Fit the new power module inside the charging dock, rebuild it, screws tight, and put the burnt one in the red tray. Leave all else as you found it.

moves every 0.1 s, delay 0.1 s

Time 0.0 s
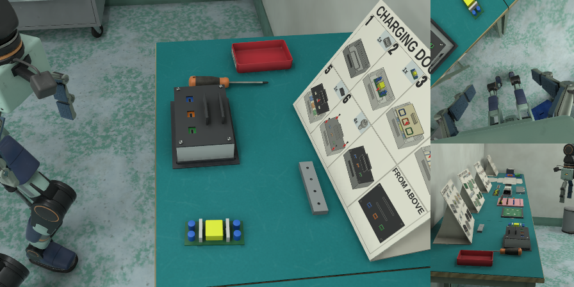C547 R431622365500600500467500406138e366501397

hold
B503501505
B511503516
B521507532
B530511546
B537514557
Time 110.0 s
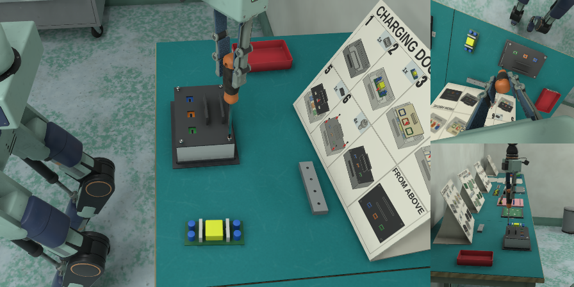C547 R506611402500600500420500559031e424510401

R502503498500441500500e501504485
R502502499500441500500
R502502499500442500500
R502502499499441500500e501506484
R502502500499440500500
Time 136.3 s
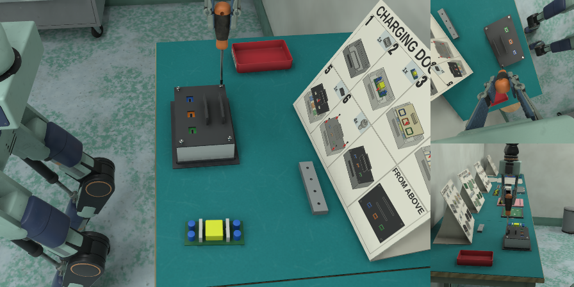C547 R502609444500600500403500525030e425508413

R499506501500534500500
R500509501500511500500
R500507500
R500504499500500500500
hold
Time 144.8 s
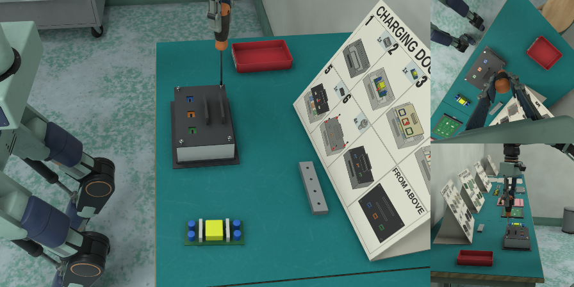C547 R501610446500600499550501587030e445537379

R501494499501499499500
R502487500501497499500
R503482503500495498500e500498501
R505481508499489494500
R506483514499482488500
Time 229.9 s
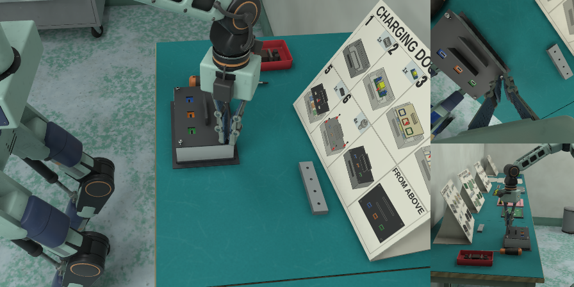C547 R506650402500600500595500469008e436539366

hold
hold
hold
hold
hold
R500502501
R500501501
R500500501
R500499501
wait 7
R500499500500500500515
hold
hold
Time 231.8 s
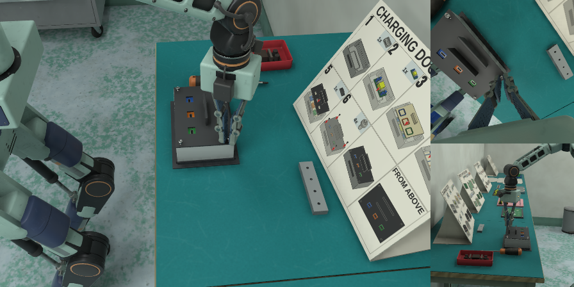C547 R506650402500600500595500469016e436539366

hold
R500497500
R500490501
R498481504500498500528
R496474508500494500500
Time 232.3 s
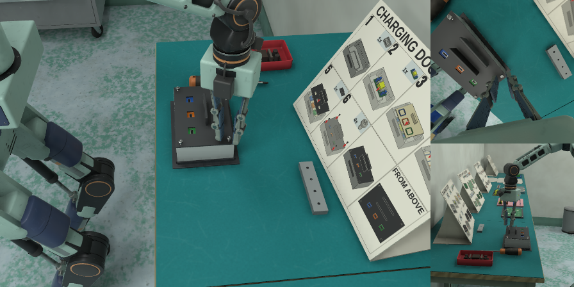C547 R506647402500600500595500470023e435536367

R494475514500486499500e490490502
R492483522500477497500e491493499
R490491528499470495500e492493499
R488497532498467493500e493493500
R488500533498466492500
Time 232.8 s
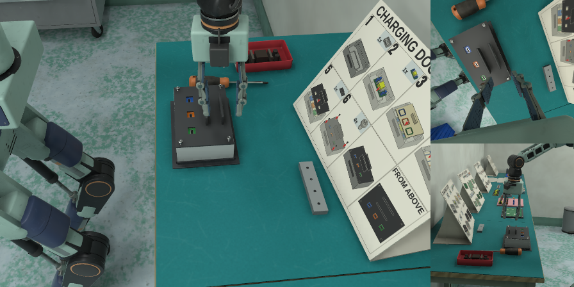C547 R501637413507600500599493509051e430531368

R488500533497465492500
R488500533496466492500
R488500535495466492500e499495506
R487500534493465491500e501495507
R487500533492466491500e503494510
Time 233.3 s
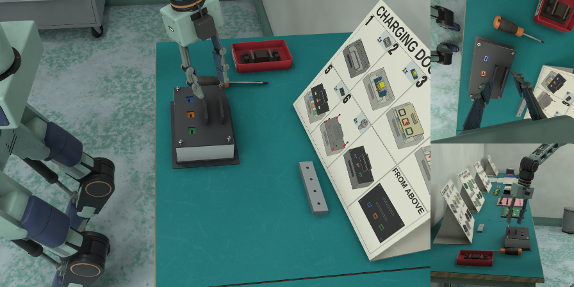C547 R494637432523597501570483569051e429527371

R488499534491467491500e505492515
R488499534490468491500e507492518
R487501534490468492500
R488503532489470492500
R490510529491477493500
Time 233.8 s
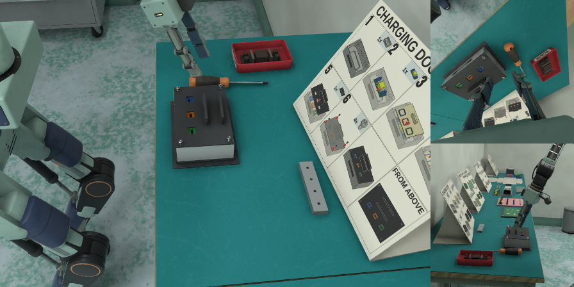C547 R487637450539592503512492599051e433523382

R491519525494486496500
R493522519497492498500e526514516
R496519512
R498512505
hold
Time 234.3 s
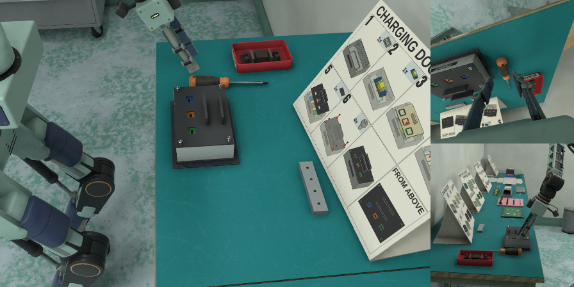C547 R483647461544590504492500600051e444528391

hold
hold
hold
hold
R502507501
R504515502
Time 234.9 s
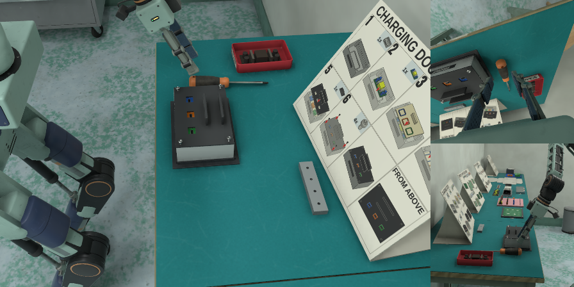C547 R483648461544590504492500600051e445529391

R507522503500501500500
R510525503
R510524502e518523503
R509519501e514520500
R506514500
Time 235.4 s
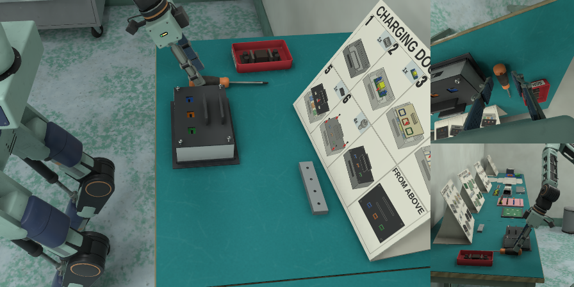C547 R487660462543590503493500600051e455540393

R505510500500500500460
R502505500500500500460
R501502500500500500460
R500500500500500500460
R500500500500500500467
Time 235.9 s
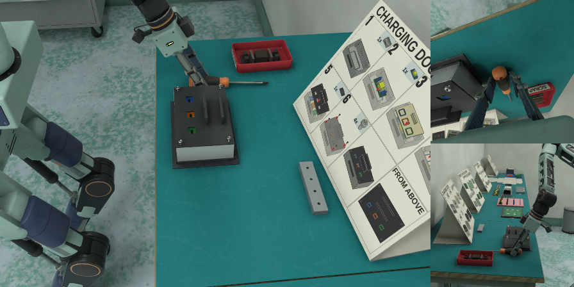C547 R489664462543590503493500600033e457543393

hold
hold
hold
R500496501
R499491502500501500500
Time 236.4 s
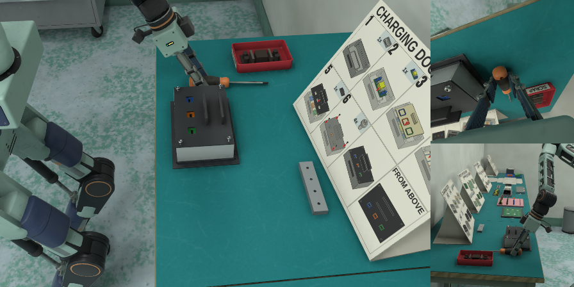C547 R489663462543590503493500600032e456542394

R494483506500505503500
R489477512500510507500e494485510
R484471522501517513500e497488515
R480470529502522518500e501494517
R482469530504524520500e505502512
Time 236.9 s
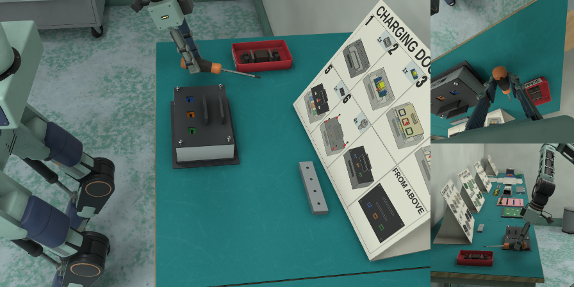C547 R482650471526596496517500598032e454536400

R487469528507525521500e507509503
R498470522510524522500e508516492
R508471515512523523500e509522484
R515474507515522522500e508526476
R519476500517522522500
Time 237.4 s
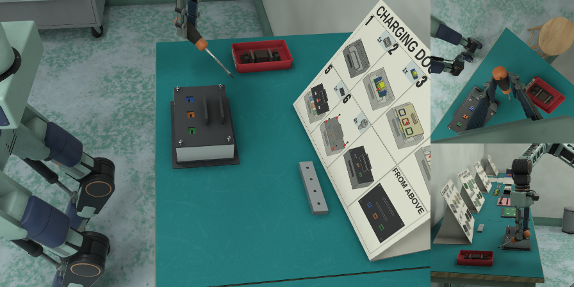C547 R483633481484598512559500581032e458545394

R520479492518522520500
R520482486520522518500
R517487479521521516500
R514490474523521515500
R509494471524521513500e473547443
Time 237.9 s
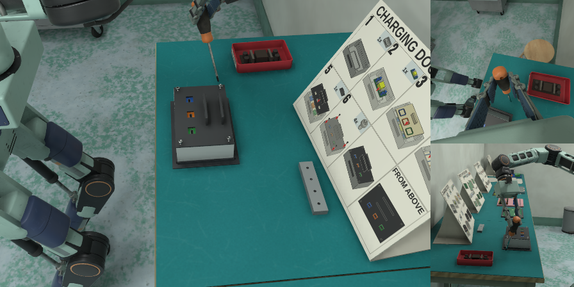C547 R493624473467575557586499551032e454563370

R505497468523520511500
R501501472519516508500
R499505479514511506500
R498506489508506503500
R499505496
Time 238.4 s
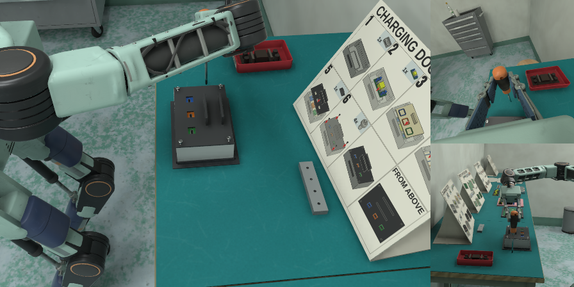C547 R494625460478548585597500525032e438583349

hold
hold
hold
R500500500
R500502500
R500504500
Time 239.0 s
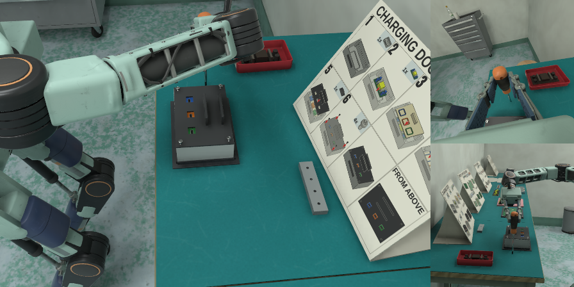C547 R494626460478549584597500525032e438583349

R500505500
R500500500
hold
hold
hold
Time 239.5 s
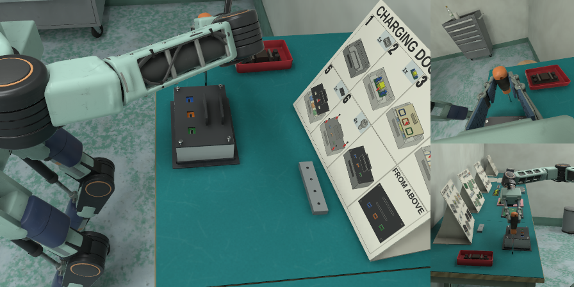C547 R494626460478549585597500525032e438583349

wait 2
R500502500
R500504500499500500500
R500505500494500499500
R500505500488500497500
R501506500482500495500
R501506499479501495500
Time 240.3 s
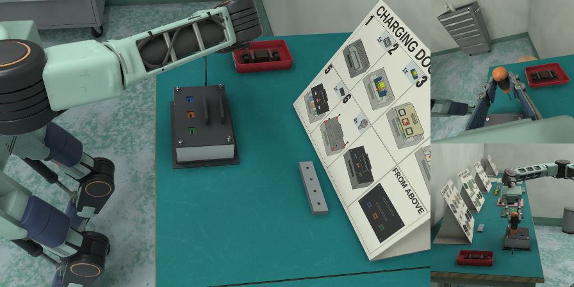C547 R493626460479560577597500526032e439573352

R501506500477501494500
R501507501477500493500
R501507501476500493500
R501507500475500493500
R501507500475501493500e505455542
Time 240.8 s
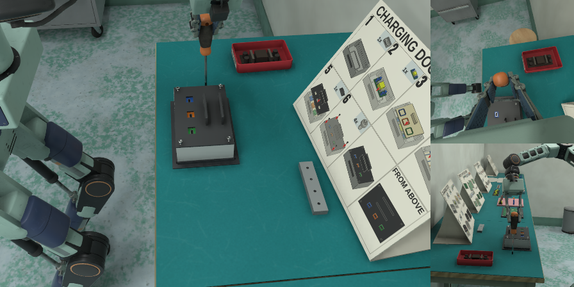C547 R493625461487588545597501526031e443545368

R501507501476501493500
R501506500477500493500
R501506500479500493500
R501505501482500494500
R501505500485500496500
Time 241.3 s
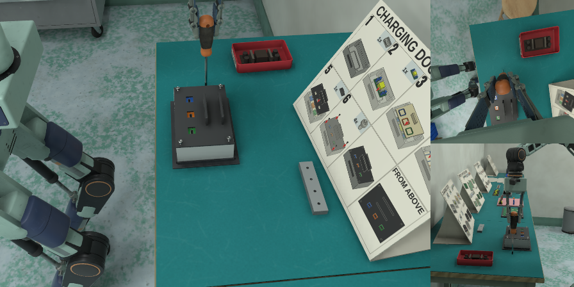C547 R493626462497600508597500525031e444528390

R501504500491500497500
hold
hold
hold
hold
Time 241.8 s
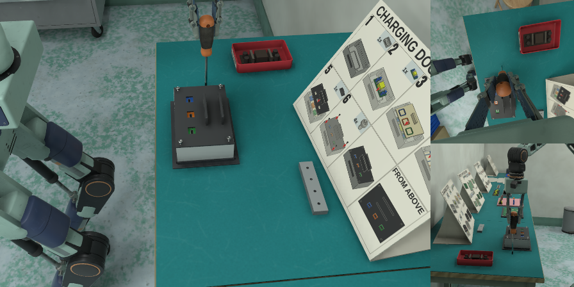C547 R493626463500600501597500525031e444526395

R501469498e490490501
R501438498498501500500e479480501
R496443498499506500500e480481503
R494469494500513500500
R489482484500524500500
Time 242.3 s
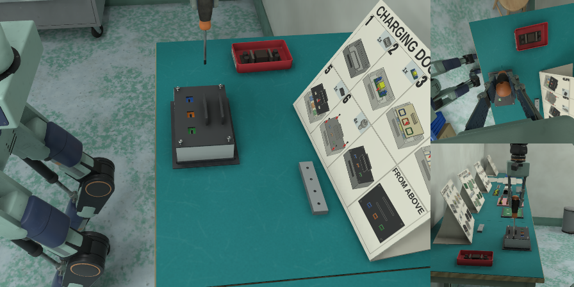C547 R492606461500600500599500516031e436518395

R480485475500534500500
R474491468500539500500
R473500466500540500500e452476502
R478508473500534501500
R485513481500526501500
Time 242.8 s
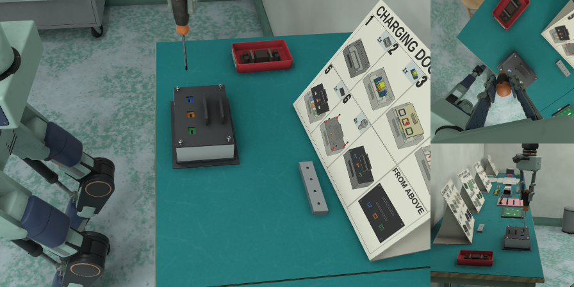C547 R480604445501600501586500449031e412505395

R492512490499514501500
R497507496499505501500
R499503499500502500500
R500501500
hold
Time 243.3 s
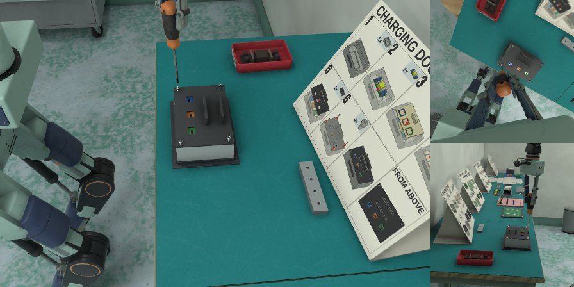C547 R478607442500600500578500438031e410504397

hold
hold
hold
R500500500500490500500
R500500500500478500500
R500500501500465501500e511511479
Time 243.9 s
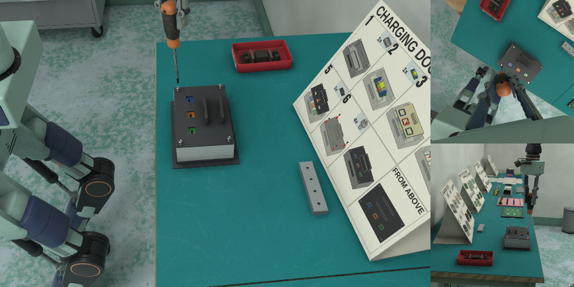C547 R478607442500600500587500451031e411505395

R499500502500455501500
R500500501500450501500
R499500501500450500500e518520472
R499501501500449500500
R499501500500449501500
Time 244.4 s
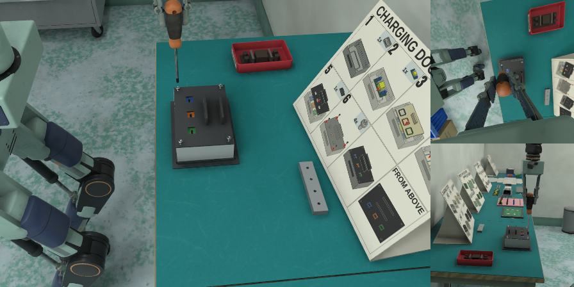C547 R477607443500600500591500541031e420515380

R499502500500452501500
R500503500500458500500
R499504500500472500500
R500503501500487500500
R500502500500495500500
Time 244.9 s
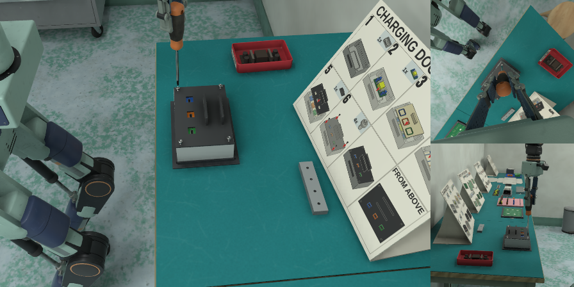C547 R477609443500600500548500587031e426524373

hold
hold
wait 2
R499499500
R498499500
R498502500e501503498
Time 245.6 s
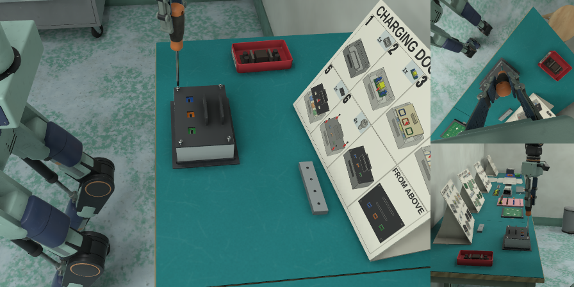C547 R477609443500600500548500588031e426524372

R499505500
R500504500
hold
R500500500
hold
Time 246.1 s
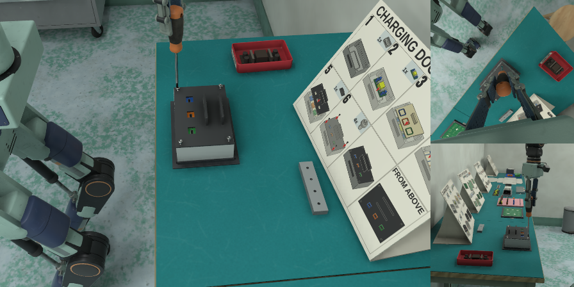C547 R477610443500600500548500588031e427525372

hold
R500501500
R499501501
R499501501
hold
hold
R500501500
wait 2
R501501500500524501500
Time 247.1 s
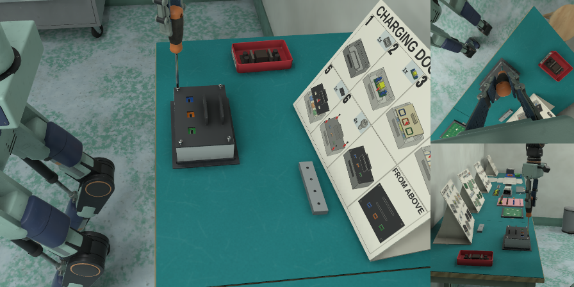C547 R476611443501600500548500588031e427525372

R502501500500549500500
R501501501500558500500
R502500501500558499500e484475527
R502500501500557499500
R502500500500557499500
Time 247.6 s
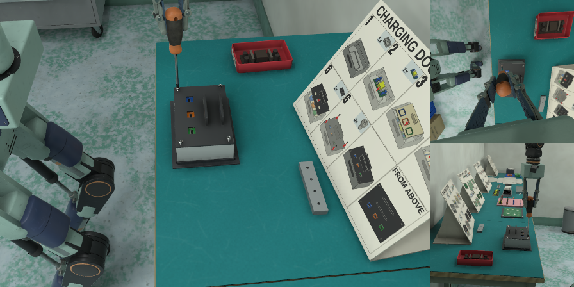C547 R477611443500600500599500516031e418512385

R502500500500558499500
R502500499500558499500e486484530
R502500499500557499500
R501500498500558499500
R500500499499557499500
